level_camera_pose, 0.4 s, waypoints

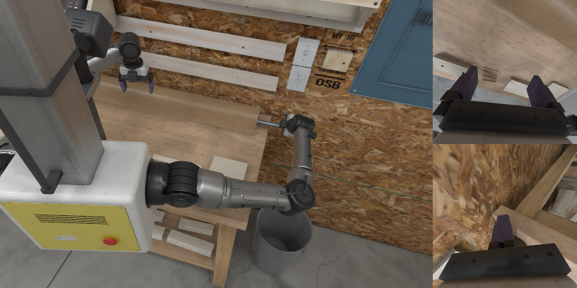R 347 849 928, -12 71 70, -20 67 -72, 0. L -275 654 912, 0 100 0, 100 0 -1, 94. Base. Camera 882, 3 72 69, 100 -5 0
R587712482488571570480567428000 L431663478500600500600500499094 B500500500

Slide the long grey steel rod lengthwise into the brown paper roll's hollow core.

R569712487485570570480567428000
